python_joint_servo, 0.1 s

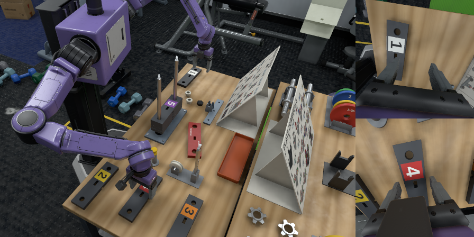R joints 148 103 21 104 -73 -98 -34, 395 -509 778, 0 0 -100, 96 -29 0, 72. L joints 127 46 32 106 -53 -66 -47, 488 271 827, 1 0 -100, 95 -30 1, 72. Torso joints 688. Base. Camera 589 -991 1631, -12 71 -69, 98 21 5
right.servo_j([2.587, 1.797, 0.365, 1.807, -1.283, -1.713, -0.601])
right.gripper.move(0.072)
left.servo_j([2.211, 0.796, 0.566, 1.855, -0.922, -1.157, -0.824])
left.gripper.move(0.072)
torso.move(0.688)
base.move(0.000, 0.000, 0.000)

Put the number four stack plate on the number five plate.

right.servo_j([2.598, 1.784, 0.314, 1.793, -1.306, -1.657, -0.622])
